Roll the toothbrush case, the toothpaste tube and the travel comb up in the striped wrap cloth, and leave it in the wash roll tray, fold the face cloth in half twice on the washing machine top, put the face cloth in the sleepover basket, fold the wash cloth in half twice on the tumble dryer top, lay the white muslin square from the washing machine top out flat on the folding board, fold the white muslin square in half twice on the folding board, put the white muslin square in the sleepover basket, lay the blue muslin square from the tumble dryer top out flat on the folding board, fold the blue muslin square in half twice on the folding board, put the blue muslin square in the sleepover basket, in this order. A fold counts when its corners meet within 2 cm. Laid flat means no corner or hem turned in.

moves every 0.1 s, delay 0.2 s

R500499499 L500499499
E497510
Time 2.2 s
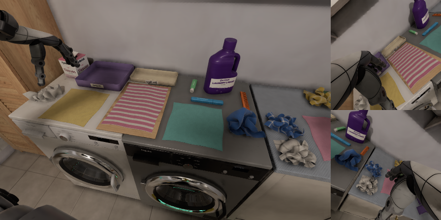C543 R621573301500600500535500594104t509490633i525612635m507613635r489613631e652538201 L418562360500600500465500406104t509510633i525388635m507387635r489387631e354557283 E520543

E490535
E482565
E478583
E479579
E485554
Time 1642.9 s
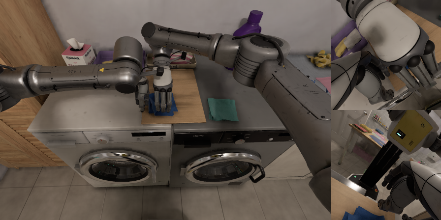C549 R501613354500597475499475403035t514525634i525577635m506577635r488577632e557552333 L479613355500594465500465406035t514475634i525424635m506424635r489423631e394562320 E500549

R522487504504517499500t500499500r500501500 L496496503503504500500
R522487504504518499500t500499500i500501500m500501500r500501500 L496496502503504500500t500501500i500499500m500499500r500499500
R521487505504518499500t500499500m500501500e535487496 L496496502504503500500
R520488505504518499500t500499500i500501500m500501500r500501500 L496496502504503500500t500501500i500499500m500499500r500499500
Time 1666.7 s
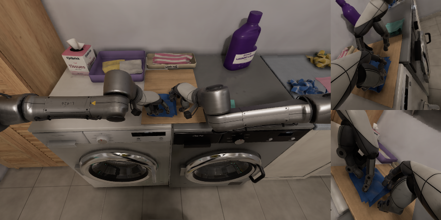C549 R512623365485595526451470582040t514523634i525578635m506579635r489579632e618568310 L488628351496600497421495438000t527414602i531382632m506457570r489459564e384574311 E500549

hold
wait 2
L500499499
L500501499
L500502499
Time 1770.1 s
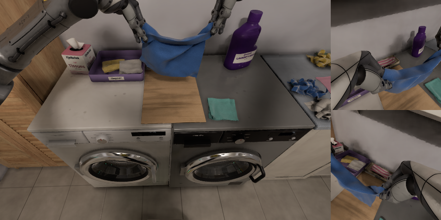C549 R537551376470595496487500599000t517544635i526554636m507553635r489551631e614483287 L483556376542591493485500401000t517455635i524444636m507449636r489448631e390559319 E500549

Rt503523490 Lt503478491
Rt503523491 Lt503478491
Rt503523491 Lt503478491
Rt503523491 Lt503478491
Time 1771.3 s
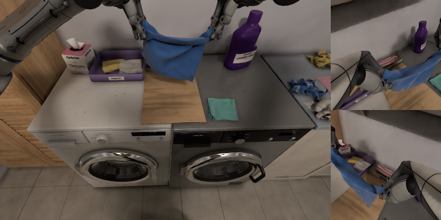C549 R537554376466594493481500598000t517544635i526554636m507553635r489551631e617487288 L483554376534594494484500401000t517455635i524444636m507449636r489448631e392554321 E500549

Rt503523490 Lt503478491
Rt503523490 Lt503478491
Rt503523491 Lt503478491
Rt503524491 Lt503478491
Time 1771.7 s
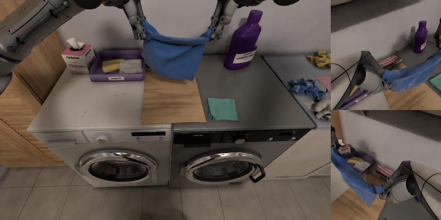C549 R537554376466594493481500598000t517544635i526554636m507553635r489551631e617487288 L483554376534594494484500401000t517455635i524444636m507449636r489448631e392554321 E500549

Rt503524491 Lt503478491
Rt503523491 Lt503478491
Rt503523490 Lt503478491
Rt503523490 Lt503478491
R500500494499500499500t503523490 L499500494499500501500t503478491
R499501485496500497500t503523491 L498501485497500503500t503478491
R499501477495501496500t503524491e496493496 L498501478495500504500t503478491
R498501474495501496500t503523491e496491494 L497501475494500504500t503478491
R499501475495501496500t503523491 L497501475494500504500t503478491
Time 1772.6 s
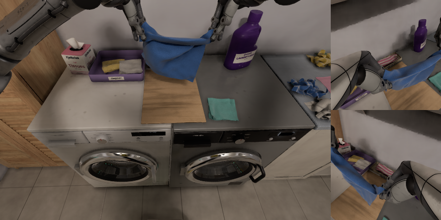C549 R537554373468594491481503598000t517544635i526554636m507553635r489551631e617486287 L482554374533594492484497401000t517455635i524444636m507449636r489448631e392553320 E500549

R499502476494501495500t503523490 L497502477494501505500t503478491
R499503476494501495500t503523490 L498502478494501505500t503478491
R499502477494501495500t503523491 L497502477494501505500t503478491
R499502476494501495500t503523491 L497502476494501504500t503478491e496489498
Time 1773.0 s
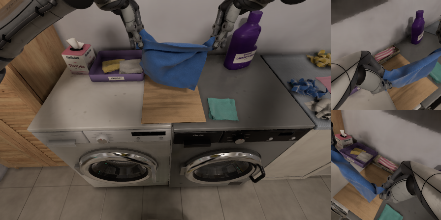C549 R537555363473595484484511598000t517544635i526554636m507553635r489551631e617483284 L481555364527595485484488402000t517455635i523444636m507449636r489448631e391550320 E500549

R499502476494500496500t503523491e496497500 L498502476494501504500t503478491e494482496
R500503476494499496500t503523491e497495498 L499503476494501504500t503478491e495482497
R501503477494498496500t503523491e497495498 L499503476494501504500t503478491
R501503477494498496500t503523491e497496498 L499503477494501504500t502478491e499489499
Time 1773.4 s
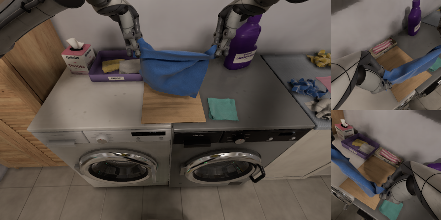C549 R537556353479595477486520597000t517544635i526554636m507553635r489551631e616481281 L480557354521595476484479403000t517455635i523444636m507449636r489448631e389545319 E500549

R501504476494499496500t503523491 L499503477494501504500t502478491e498483497
R501504476494499496500t503523491 L499503476494502504500t502478491e496483496
R501503476494498496500t503523491 L499503476494502504500t502478491e499488498
R501506477494498496500t503523491 L499505478494501503500t502478491
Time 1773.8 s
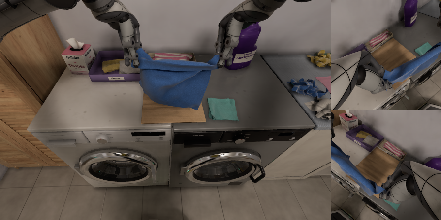C549 R537558343484594469485529594000t517544635i526554636m507553635r489551631e616479279 L480559344515594468485471406000t518455635i524444636m507449636r489448631e388539318 E500549

R501509482495499497500t503523491m499494497 L499508482495501503500t502478491
R501514488496499498500t503523491 L499514488496501502500t502478491
R501520493t503523491 L499519494497501501500t502478491
R501523496498500499500t503523491 L498523496t502478491
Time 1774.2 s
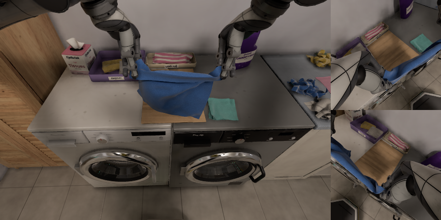C549 R537561334489592461485537592000t517545635i526555636m507554635r489551631e615478278 L480561335511592461485463408000t518455635i524444636m507449636r489448631e387536318 E500549

R501524497498500499500t503522491 L498524497498500501500t502478491
R501524497t503522491e495504513 L498524496498500501500t502478491
R501524497499499500500t503522491e495505513 L499524496t502478491
R502524497498499500500t503522491e496507513 L499524496499501500500t502478491
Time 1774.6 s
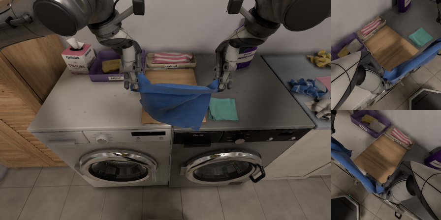C549 R537570332490590458485540590000t518545635i526555636m506554635r489551631e615480282 L480570332509590458485459410000t518455635i524444636m507449636r489448631e387541317 E500549

R502524497t503522491 L499525497498501500500t502478491
R502519498499500499500t503522491 L499518498t502478491
R502510498t503522491 L499509498t502478491
Rt503522491 Lt502478491
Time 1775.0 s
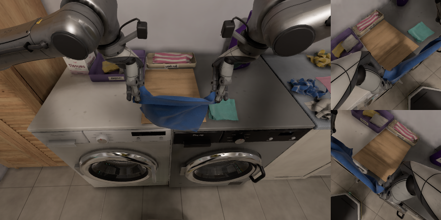C549 R537580331491589456484542589000t518545635i526555636m506554635r489551631e613482287 L480580331509589456484457411000t518455635i524444636m507449636r489448631e386548317 E500549

Rt503522491 Lt502478491
Rt503522491 Lt502478491
R501500500t503522491 Lt502478491
Rt503522491 Lt502478491
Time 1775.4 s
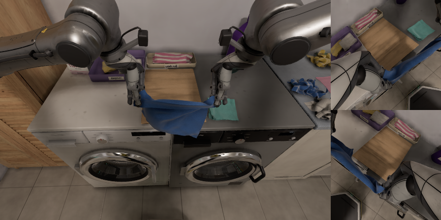C549 R537582330491589455485543589000t518545635i526555636m506554635r489551631e613483288 L480583331509589455484457411000t518455635i524443636m507449636r489448631e386550317 E500549

Rt503522491 Lt502478491
Rt503522491 Lt502478491
Rt503522491 Lt502478491
Rt503522491 Lt502478491
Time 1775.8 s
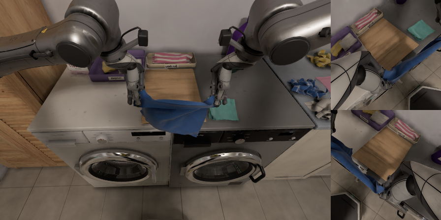C549 R537582330491589455485543589000t518545635i526555636m506554635r489551631e613483288 L480583331509589455484457411000t518455635i524444636m507449636r489448631e386550317 E500549

Rt503522491 Lt502478491
R501503499t503522491 L499503499t502478491
R501511497t503522491 L499511497t502478491
R501519496501500500500t503522491 L499519496t502478491
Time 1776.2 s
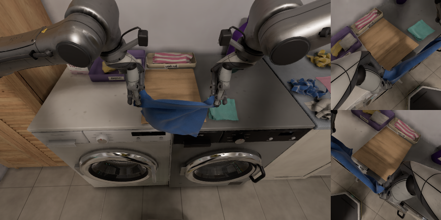C549 R537582330491589455485543589000t518545635i526555636m506554635r489551631e613483288 L480583331509589455484457411000t518455635i524444636m507449636r489448631e386550317 E500549

R500522497t503522491 L499522497t502478491
R500523498t503522491e503518516 L499522498t502478491
R501523500t503522491e506522516 L499522499t502478491
R502523500t503522491e504521515 L500523499t502478491
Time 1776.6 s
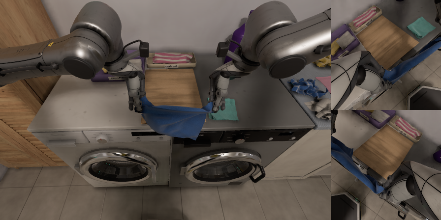C549 R537589330491589456485542589000t518545635i526555636m506554635r489551631e613486291 L480589330509589455484457411000t518455635i524444636m507449636r489448631e385554316 E500549

R502523499t503522491 L500523499t502478491
R501522499t503522491 L499523498t502478491
R500522499t503522491 L498523498t502478491
R501519499t503522491 L498520499t502478491
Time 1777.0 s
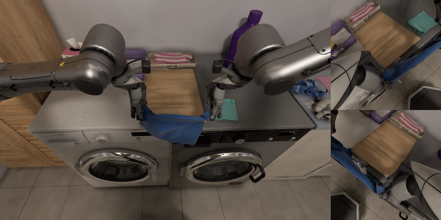C549 R537599330491589456485542589000t518545635i526555636m506554635r489551631e614494297 L480599330509589455484457411000t518455635i524444636m507449636r489448631e385561315 E500549

R501511499t503522491 L499511500t502478491
Rt503522491 Lt502478491
Rt503522491 Lt502478491
Rt503522491 Lt502478491
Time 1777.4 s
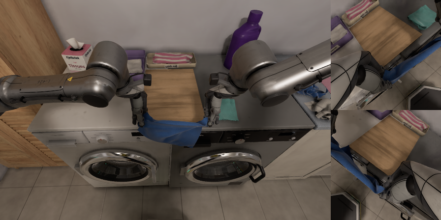C549 R537606329491589456485543589000t518545635i526555636m506554635r489551631e615499301 L480607330509589455484457411000t518455635i524444636m507449636r489448631e385566313 E500549

Rt503522491 Lt502478491
Rt503522491 Lt502478491
Rt503522491 Lt502478491
Rt503522491 Lt502478491
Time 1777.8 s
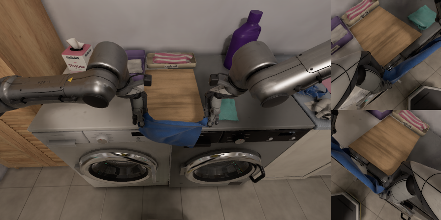C549 R537606329491589456485542589000t518545635i526555636m506554635r489551631e615500301 L480607330509589455484457411000t518455635i524444636m507449636r489448631e384567314 E500549

Rt503522491 Lt502478491
Rt503522491 Lt502478491
Rt503522491 Lt502478491
Rt503522491 Lt502478491
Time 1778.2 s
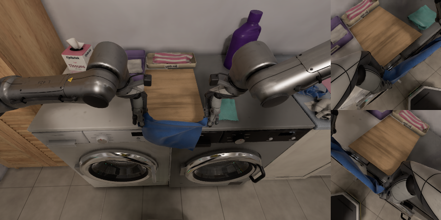C549 R537606329491589456485542589000t518545635i526555636m506554635r489551631e615500301 L480607330509589455484457411000t518455635i524444636m507449636r489448631e384567313 E500549

Rt503522491 Lt502478491
R501501501t503522491 L499501500t502478491
R501507505t503522491 L500506505t502478491
R500512510t503522491 L500512510t502478491
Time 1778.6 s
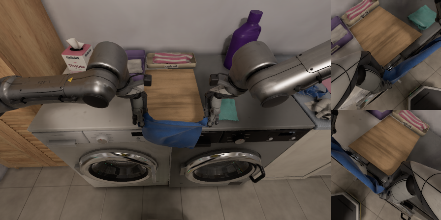C549 R537606329491589456485542589000t518545635i526555636m506554635r489551631e615500301 L480607330509589455484457411000t518455635i524444636m507449636r489448631e384567313 E500549

R499515513t503522491 L500515513t502478491
R499515513500501500500t503522491 L500515513t502478491
R499515512t503522491e491509512 L501514513t502478491
R499514513t503522491 L502513513t502478491
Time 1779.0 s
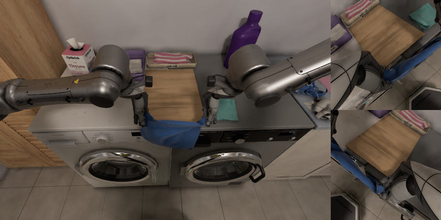C549 R537611333491589456485543589000t518545635i526555636m506554635r489551631e613503304 L480611333509589455484457411000t518455635i524444636m507449636r489448631e385569313 E500549

R499511515t503522491 L501510515t502478491
R500508517t503522491 L500507518t502478491
R500506518t503522491 L500505519t502478491
R500504519t503522491 L500505519t502478491
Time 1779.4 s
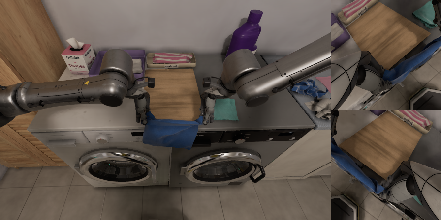C549 R536616339491589456485543589000t518545635i526555636m506554635r489551631e610506309 L481616339508589455484456411000t518455635i523444636m507449636r489448631e387572314 E500549

R500504518t503522491 L499505518t502478491
R500504518t503522491 L499504518t502478491
R500502518t503522491 L500501518t502478491
R500500519t503522491e488500508 L501499518t502478491
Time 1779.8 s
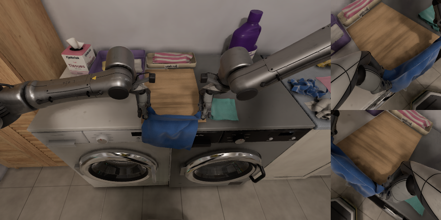C549 R536619347490589456485543589000t518545635i526555636m506554635r489551631e607507312 L481619348509589455484456411000t518455635i523444636m507449636r489448631e389573315 E500549

R500499519t503522491 L500499518t502478491
R500498518t503522491 L499499518t502478491
R500498518t503522491 L499499519t502478491
R500498519t503522491 L500498519t502478491
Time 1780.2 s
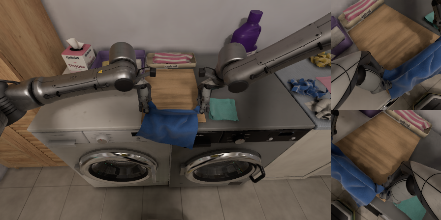C549 R536620356490589456485543589000t518545635i526555636m506554635r489551631e603508314 L481620356509589455484457411000t518455635i523444636m507449636r489448631e392572317 E500549

R500499519t503522491 L500498519t502478491
R500499519t503522491 L500498519t502478491
R500498519t503522491 L499499519t502478491
R501499519t503522491e489506508 L500499518t502478491
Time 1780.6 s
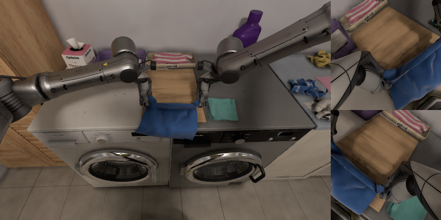C549 R536619364490589456485543589000t518545635i526555636m506554635r489551631e600510317 L481619364509589455484457411000t518455635i523444636m507449636r489448631e395571319 E500549

R500499519t503522491 L500498519t502478491
R500498519t503522491 L499498519t502478491
R500496518t503522491 L500497518t502478491
R500495518t503522491 L500496518t502478491
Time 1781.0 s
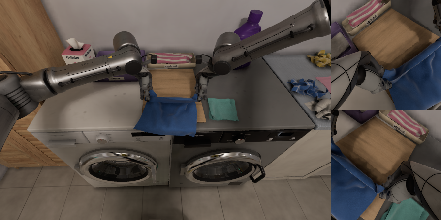C549 R536619373490589456485543589000t518545635i526555636m506554635r489551631e597512319 L481619373509589455484457411000t518455635i523444636m507449636r489448631e399570321 E500549

R500494517t503522491 L500494518t502478491
R500494517t503522491 L500493518t502478491
R499494518t503522491 L500493518t502478491
R500494518t503522491 L500494518t502478491
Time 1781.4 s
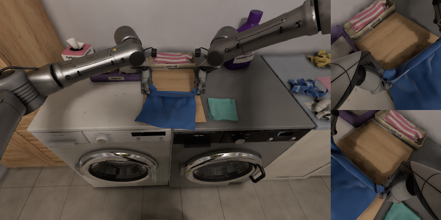C549 R536618381490589456485543589000t518545635i526555636m506554635r489551631e595515321 L481618381509589455484457411000t518455635i523444636m507449636r489448631e403568323 E500549

R500494519t503522491 L500495518t502478491
R500494518t503522491 L500494518t502478491
R500494518t503522491e486510508 L500493518t502478491
R500494518t503522491 L500494518t502478491
